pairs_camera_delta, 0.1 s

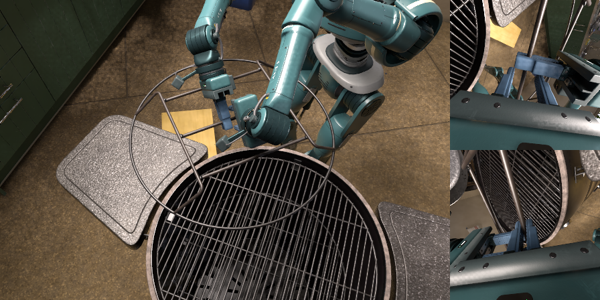R 4 -64 904, 28 93 26, -29 -17 94, 8. L 28 -81 899, -29 -17 94, -29 -92 -25, 40. Camera 1874, 0 -53 -85

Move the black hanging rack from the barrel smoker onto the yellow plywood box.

R: position x=-3 y=-6 z=+3 rotation rx=+0.0 ry=+0.9 rz=+0.0 grip=-8 | L: position x=+7 y=+1 z=-22 rotation rx=+0.0 ry=+0.0 rz=+0.0
